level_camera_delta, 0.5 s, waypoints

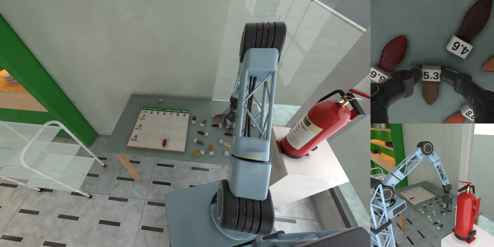R 324 892 688, 0 100 0, -37 0 93, 24, tips 0 -26 175, 30 120 161, 0 21 177, -30 120 161. Camera 915, 0 78 62, 100 0 0

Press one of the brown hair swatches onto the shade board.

R486467500500506500484t500513496i500490508m500480492r500490508
